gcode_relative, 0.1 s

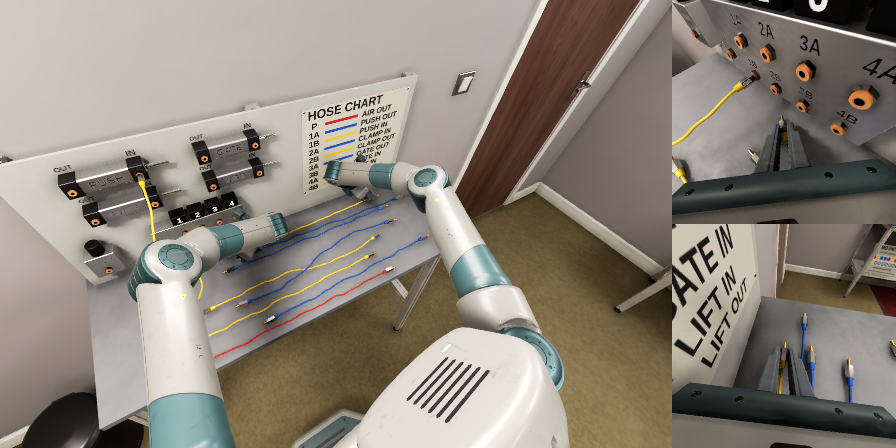R 766 -505 28, 0 -71 -71, -100 1 0, 14. L 777 83 22, 48 51 -71, 73 -68 0, 13. Base. Camera 111 124 868, 54 -38 -75, -52 -85 6

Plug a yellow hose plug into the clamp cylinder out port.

T1 G91 G1 X-5.4 Y2.8 Z11.1 A-0.1 B0.0 C1.1 S0.3
T2 G91 G1 X-5.3 Y-2.0 Z12.0 A0.4 B0.2 C2.2 S0.3
